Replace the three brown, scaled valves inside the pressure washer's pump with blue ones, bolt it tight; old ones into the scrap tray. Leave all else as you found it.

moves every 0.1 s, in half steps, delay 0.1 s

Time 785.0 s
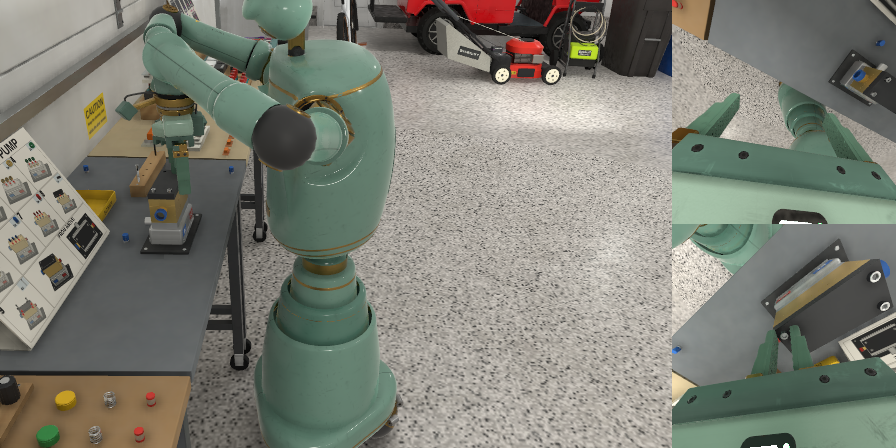C530 R413646563501600500454500411017e395574631 L434617489500600501470499595110e486576440

R502500502500604500500
R502500500500604500500
R500500500500604502500
R500500500500604502500
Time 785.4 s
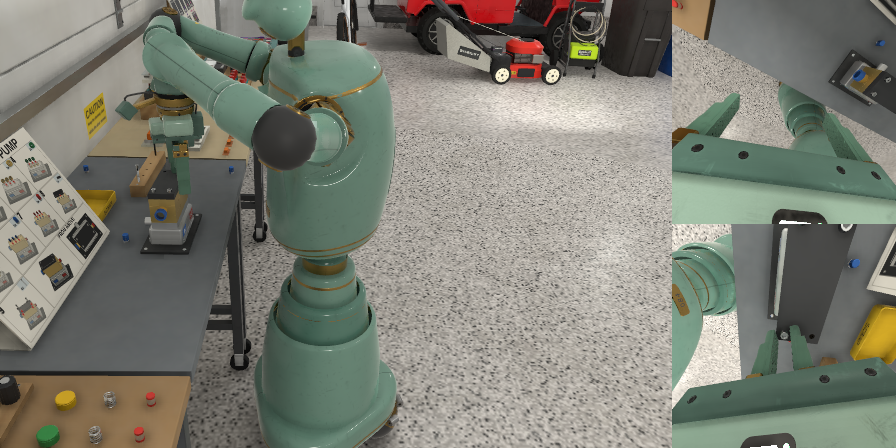C530 R413647563501600499404501471017e395576631 L434617489500600501470499595110e486576440

R502498502500604500500
R500498500500604500500
R500500500500604500500
R502500500500604500500
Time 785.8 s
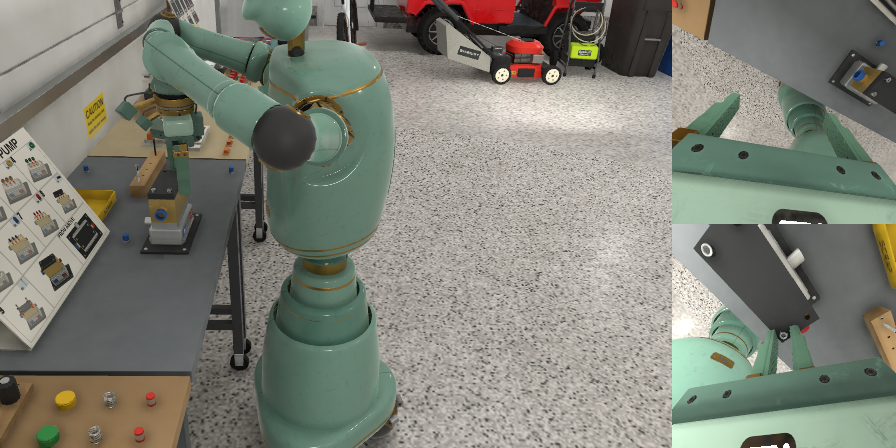C530 R413646563500600500412500548017e394579631 L434617489500600501470499595110e486576440

R502500502500604502500
R502500502500606502500
R500500500500606500500
R500500500500604500500
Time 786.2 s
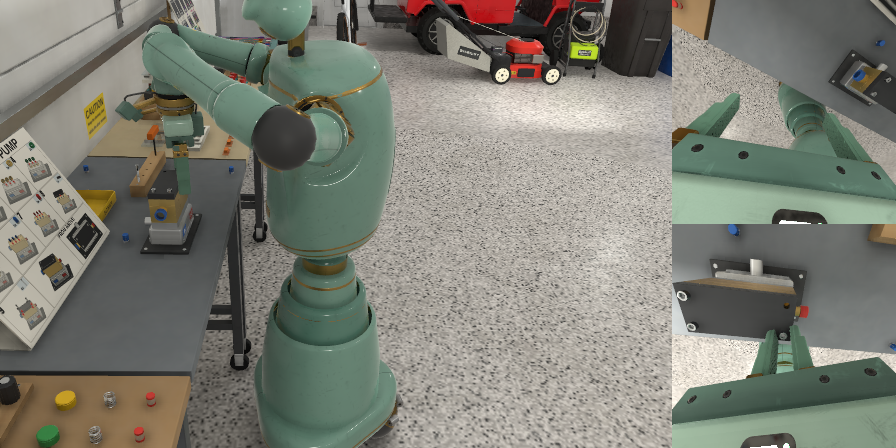C530 R413647563499600500474500596017e393582631 L434617489500600501470499595110e486576440

R500500500500604500500
R502498500500604500500
R502498500500604500500
R500500502500604500500
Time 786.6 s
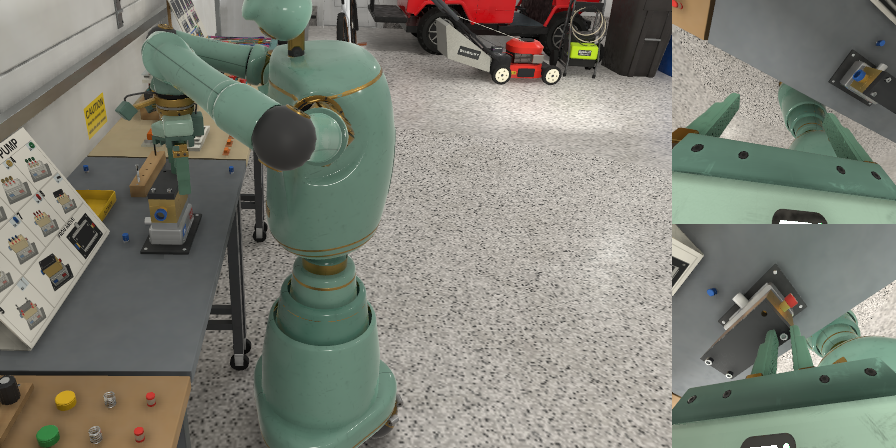C530 R413647562499600501551500586017e392587632 L434617489500600501470499595110e486576440

R500500502500604500500
R502500500500592500500
R502500500500570500500
R502500500500544500500
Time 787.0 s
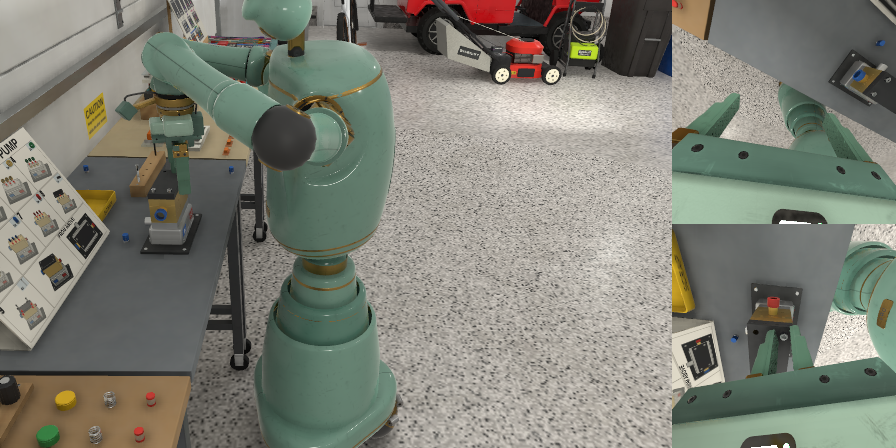C530 R413647563500600501596500528017e391592632 L434617489500600501470499595110e486576440

R500500500500520500500
hold
hold
hold
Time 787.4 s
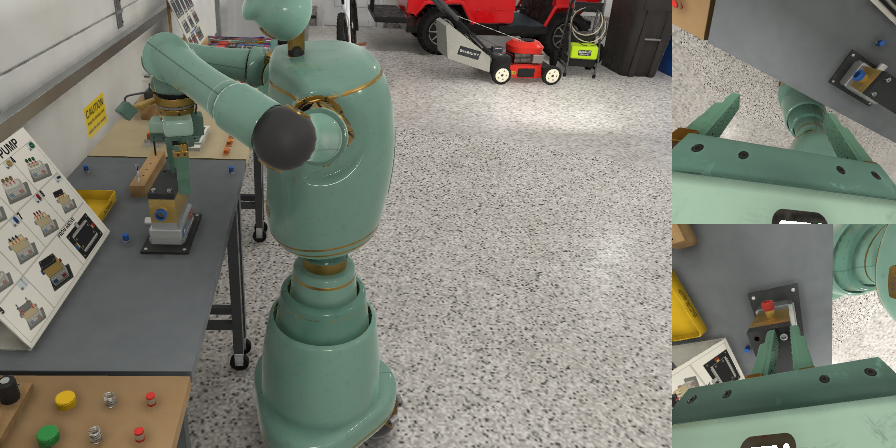C530 R413647562500600501600500507017e391593631 L434617489500600501470499595110e486576440

R502498500500500500490
hold
hold
hold
R502500502500486500500
